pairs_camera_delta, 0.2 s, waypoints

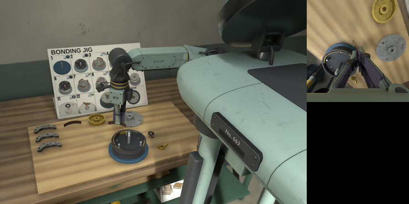R -134 66 1072, -9 85 52, 18 -50 84, 2. Base. Camera 726, 8 -85 -52

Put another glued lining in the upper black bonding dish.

position x=+29 y=+4 z=-4 rotation rx=-1.2 ry=+7.7 rz=+4.5 grip=-2 | base forward=+0 left=+0 turn_left=+0.0
